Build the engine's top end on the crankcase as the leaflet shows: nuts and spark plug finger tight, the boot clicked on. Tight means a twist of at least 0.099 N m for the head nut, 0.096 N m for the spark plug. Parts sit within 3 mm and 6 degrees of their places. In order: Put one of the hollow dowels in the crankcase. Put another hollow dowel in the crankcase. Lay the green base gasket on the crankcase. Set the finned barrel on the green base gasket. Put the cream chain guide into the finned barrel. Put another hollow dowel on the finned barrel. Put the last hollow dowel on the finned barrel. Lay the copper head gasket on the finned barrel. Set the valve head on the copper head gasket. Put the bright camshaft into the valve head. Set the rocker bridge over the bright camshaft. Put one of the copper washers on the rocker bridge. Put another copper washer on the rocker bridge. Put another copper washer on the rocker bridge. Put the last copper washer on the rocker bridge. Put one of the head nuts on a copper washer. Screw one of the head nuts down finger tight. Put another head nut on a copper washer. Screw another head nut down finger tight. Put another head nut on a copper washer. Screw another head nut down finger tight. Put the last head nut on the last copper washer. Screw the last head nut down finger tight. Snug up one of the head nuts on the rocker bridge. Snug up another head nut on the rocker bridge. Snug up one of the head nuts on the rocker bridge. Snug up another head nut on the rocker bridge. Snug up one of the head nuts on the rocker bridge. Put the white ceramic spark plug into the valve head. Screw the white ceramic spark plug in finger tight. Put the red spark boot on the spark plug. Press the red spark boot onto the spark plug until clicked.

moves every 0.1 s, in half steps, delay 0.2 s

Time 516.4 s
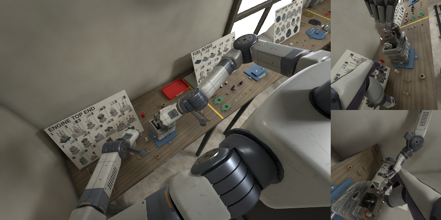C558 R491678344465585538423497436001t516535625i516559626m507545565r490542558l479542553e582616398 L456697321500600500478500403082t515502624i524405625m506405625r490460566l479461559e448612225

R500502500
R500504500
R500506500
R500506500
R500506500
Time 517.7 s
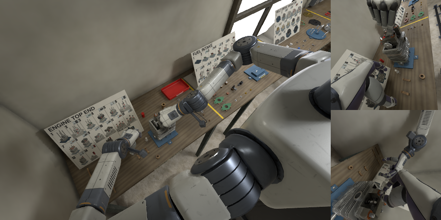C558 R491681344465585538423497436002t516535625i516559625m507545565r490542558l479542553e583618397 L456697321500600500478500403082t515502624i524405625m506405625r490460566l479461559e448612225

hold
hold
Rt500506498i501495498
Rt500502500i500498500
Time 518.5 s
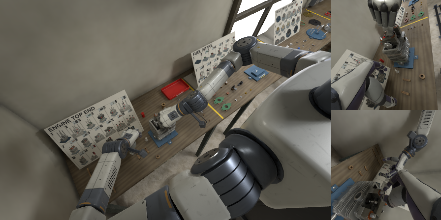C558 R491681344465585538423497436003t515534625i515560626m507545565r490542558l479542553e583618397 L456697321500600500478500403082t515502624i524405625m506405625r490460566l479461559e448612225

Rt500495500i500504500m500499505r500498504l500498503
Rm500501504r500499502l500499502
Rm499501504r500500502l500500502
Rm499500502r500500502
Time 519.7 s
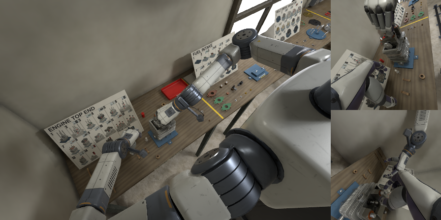C558 R491681344475593528424499435013t515527625i515566626m506544573r490540566l479539559e578609399 L456697321499600500478500403082t515502624i524405625m506405625r490460566l479461559e448612225

R493498507472496474500e483488494
R497500506478490480500e492512494
R499502501488480487500e499530493
R500500500494456494500e503558486
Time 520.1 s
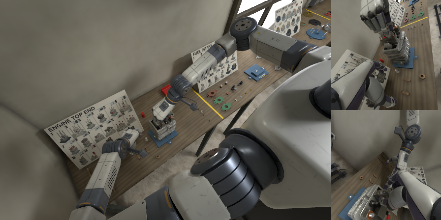C558 R490681345495600507425500433013t515527625i515566626m506543574r490541566l479539560e573599398 L456697321500600500478500403082t515502624i524405625m506405625r490460566l479461559e448612225

R501502499497432497500e491566476
R501502499499412499500e468554464
R499502499500400500500e442532451
R496500498500404500500e432516446
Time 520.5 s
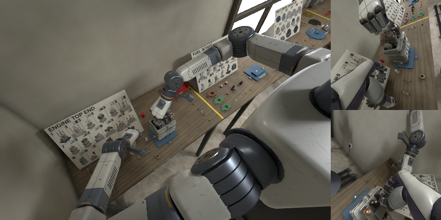C558 R490681345500600500445500417013t515527625i515566626m506543574r490541566l479539560e572608396 L456697321499600500478500403082t515502624i524405625m506405625r490460566l479461559e448612225

R497500500500416500500e439518445
R500500500500438500500e456520454
R501500501500460500500e471518467
R501502501501478499500
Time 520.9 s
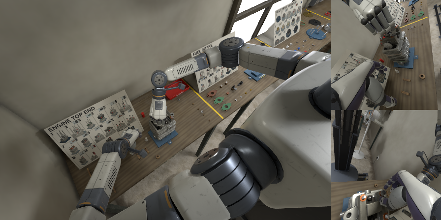C558 R489682345500600500502500400013t515527625i515566626m506543574r490541566l479539560e561613386 L456697321500600500478500403082t515502624i524405625m506405625r490460566l479461559e448612225

hold
hold
hold
Rt500504500i500496500
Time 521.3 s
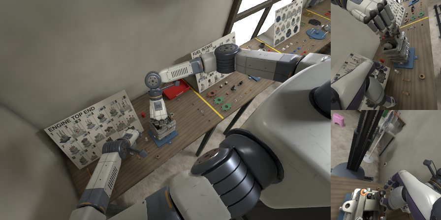C558 R490682345500600500521500402013t515527625i515566626m506543574r490541566l479539560e557615382 L456697321500600500478500403082t515502624i524405625m506405625r490460566l479461559e448612225

Rt500506500i500494500
Rt500506500i500494500
Rt500506500i501493500
Rt500506500i501493500
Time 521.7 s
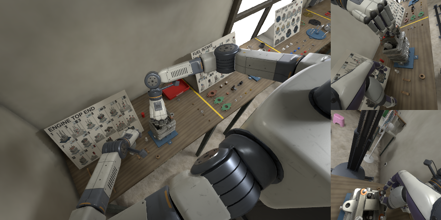C558 R490682345500600500521500402007t515531625i515562626m506543574r490541566l479539560e557615382 L456697321500600500478500403082t515502624i524405625m506405625r490460566l479461559e448612225

Rt500506499i500498499
Rt500505498i501493497
Rt501511496i502486495m500500497r500500497l500500498
Rt501517494i503480493
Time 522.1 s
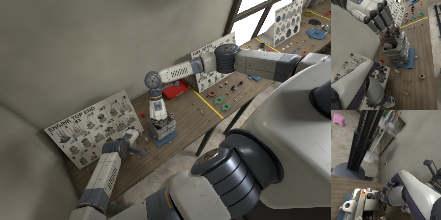C558 R490682345500600500521500402002t515535625i516560626m506544574r490541566l479539560e557615382 L456697321500600500478500403082t515502624i524405625m506405625r490460566l479461559e448612225

R500500500500514500500t501517494m500500497r500500497l501500497
R500500500501534501500m500500497r500500497
R501502501501562501500m500500497r500500497l501501497
R501502501499586501500m500500497r500500497
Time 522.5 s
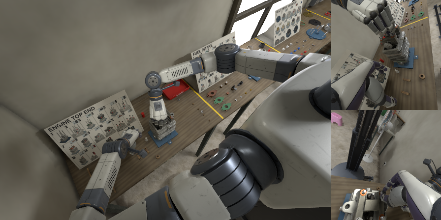C558 R490682345500600500519500402000t515536625i516558626m506544572r490541563l479539557e558615382 L456697321500600500478500403082t515502624i524405625m506405625r490460566l479461559e448612225

R501500501499602501500m500500497r500500497l500500498e578500555
R500500500499604501500t503518494m500500497l500500498e570484550
R499500501500598500500m500500497r500501497l500500498e554474542
R499502501499590501500e543488528
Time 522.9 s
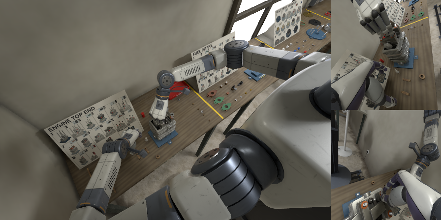C558 R490682345500600500470501405000t514536624i516558626m506544568r490541560l480540554e570617391 L456697321500600500478500403082t515502624i524405625m506405625r490460566l479461559e448612225

R500502500499584501500m500500497r500501498l500501499e534500518
R500502500500580500500e528518506
R500502500500580500500
R500502500500586500500m500501499r500501499l500501499
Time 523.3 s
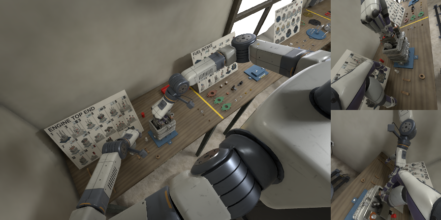C558 R490682345500600500421500439000t515536625i516558626m507544565r490541557l479540552e578614397 L456697321500600500478500403082t515502624i524405625m506405625r490460566l479461559e448612225

R500502500500596500500
R500502500500606500500
R500502500503608500500
R500502500503608500500e460562433
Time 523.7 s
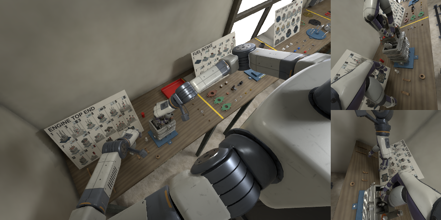C558 R490682345500600499400500499001t514536625i516558626m507545563r490542556l479541551e582623394 L456697321500600500478500403082t515502624i524405625m506405625r490460566l479461559e448612225

R500502500501608499500e449552427
R500502500501602499500t504517493r499501499e447544424
R500504500501586499500e452536430
R500502500501560499500
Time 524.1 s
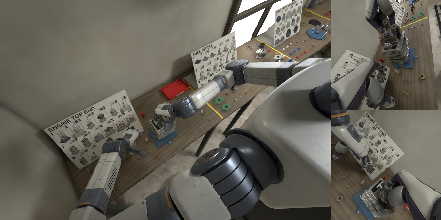C558 R490682345499600499423500564001t514536625i516557626m507545563r490542556l479541551e577636383 L456697321499600500478500403082t515502624i524405625m506405625r490460566l479461559e448612225

R501502499500530497500
R501502499500512497500
hold
hold
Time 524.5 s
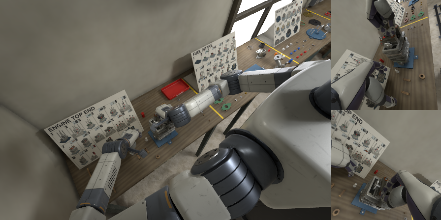C558 R490682345499600500449500586001t514535624i516557626m507545563r490543556l479542551e571641373 L456697321499600500478500403082t515502624i524405625m506405625r490460566l479461559e448612225

Rt503515495i502485494
Rt501506498i501494498
Rt500499500i500501500
Rt500497500i500502500
Rt500495500i499504500
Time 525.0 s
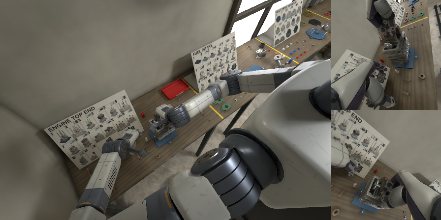C558 R490682345500600500450500587002t515535624i516558626m507545563r490543556l479542551e570641372 L456697321500600500478500403082t515502624i524405625m506405625r490460566l479461559e448612225

Rt500491500i499508499m500498503r500498504l500500502
Rt500494500i499508499m500499504r500499504l500499503
Ri500504499m500499507r500498507l501498506
R499500501500498500500
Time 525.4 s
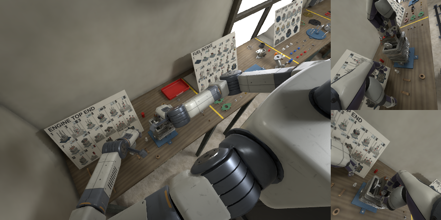C558 R490682345500600500450500587009t515530624i515563626m507545563r490542556l478542551e570641372 L456697321500600500478500403082t515502624i524405625m506405625r490460566l479461559e448612225

R499500501500484500500t500501500i500499500r500500503l500500503
R499498501500462500500m500500502r500500502l500500502
R500498500500434500500m500500502r500500502e535472557
R501498501500410500500e546458575
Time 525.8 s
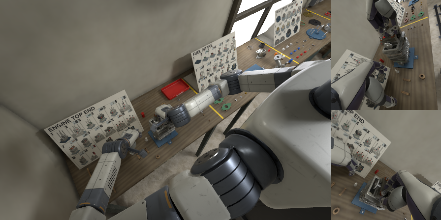C558 R490682345500600500445500583014t515527624i515567625m507543570r490541563l479540557e570641373 L456697321500600500478500403082t515502624i524405625m506405625r490460566l479461559e448612225

R501500501500394500500m499500502r500500502l500500501e552446580
R501498501499390501500m499500502e548440573
R500498500499388501500m500500502e537430567
R500500500497390500500
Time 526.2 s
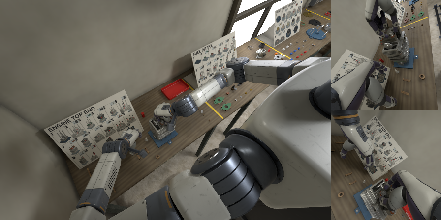C558 R490682345501600501408500539013t515528624i515567625m506543572r490541566l479540559e577634384 L456697321500600500478500403082t515502624i524405625m506405625r490460566l479461559e448612225

R500500500497398500500
R499498501497408500500
R499498501499416501500
R497498503499420501500
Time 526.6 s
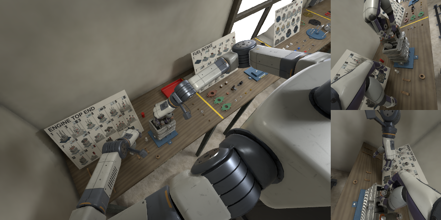C558 R490682345501600501404501470013t515528624i515567625m507543574r490541566l479540559e581620395 L456697321500600500478500403082t515502624i524405625m506405625r490460566l479461559e448612225

R496498501499422501500
R497498500497418500500
R499500499499408499500
R501500499499398499500
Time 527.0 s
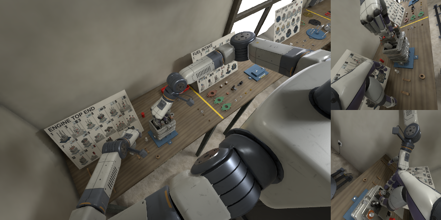C558 R489682345500600501432501427013t515528624i515567625m507543574r490541566l479540559e577612397 L456697321499600500478500403082t515502624i524405625m506405625r490460566l479461559e448612225

R500498497500392500500
R499498499500388500500
R499500499500388500500
R499502499500396500500
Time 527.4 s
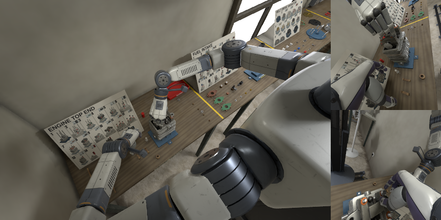C558 R490682345500600500482500402013t515528624i515567625m507543574r490541566l479540559e567616389 L456697321499600500478500403082t515502624i524405625m506405625r490460566l479461559e448612225

R500502500501414499500
R500500500501436499500
R501500501503466500500
hold
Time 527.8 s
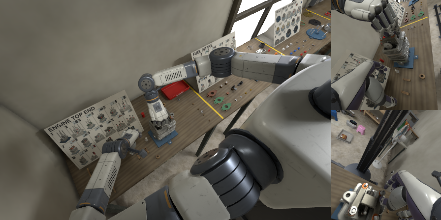C558 R489682345500600499552499415013t515528624i515567625m507543574r490541566l479540559e551615376 L456697321500600500478500403082t515502624i524405625m506405625r490460566l479461559e448612225

R500502503501498499500
hold
R500500500
hold
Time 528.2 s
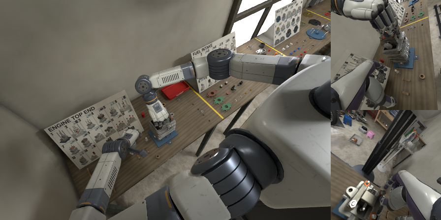C558 R489682345500600500560500420013t515528624i515567625m507543574r490541566l479540559e548614372 L456697321499600500478500403082t515502624i524405625m506405625r490460566l479461559e448612225

hold
Rt500501500i500499500
Rt500504500i500496500
hold
Rt500504500i500496500
